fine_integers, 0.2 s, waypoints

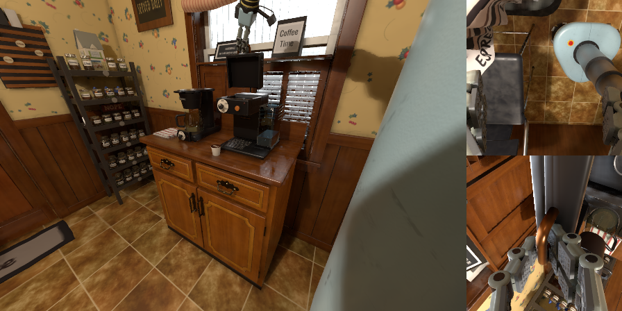R 504 -795 461, 42 -51 -75, -2 82 -57, 10. L 266 331 341, 0 0 -100, 0 -100 0, 104. Camera 120 -78 340, 46 -77 -44, -86 -52 0
50442,-79474,46074,-1997,25994,-8068,1036,26620,33132,34115,31409,-5,-2,10400

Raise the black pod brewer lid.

50533,-80380,46134,-1884,25970,-8260,0,26628,33070,34135,31416,-4,-3,10400
